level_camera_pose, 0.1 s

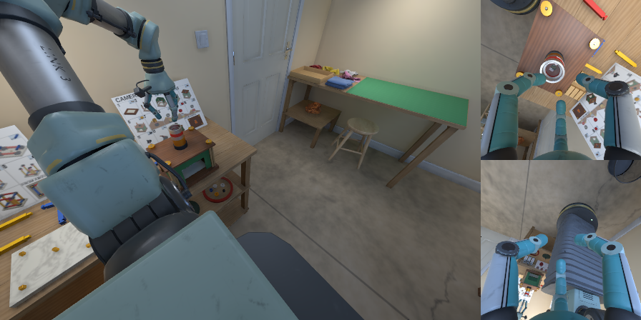R 515 283 -207, -19 96 22, -77 0 -64, 49, tips 0 -33 147, 28 16 147, -28 16 146. L -268 304 546, -1 100 -2, -97 -2 -25, 55, tips 0 36 147, 31 -18 146, -31 -18 147. Base. Head 50 45. Camera 606, 0 71 71, 100 0 0
R629571198481596522423500436049t500500500i500500500m500500500 L433576386499600498403498475055t500500500i500500500m500500500 B500500500 E500500

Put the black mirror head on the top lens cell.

Rt500501500 L433576386499600498403498475056 B497502502
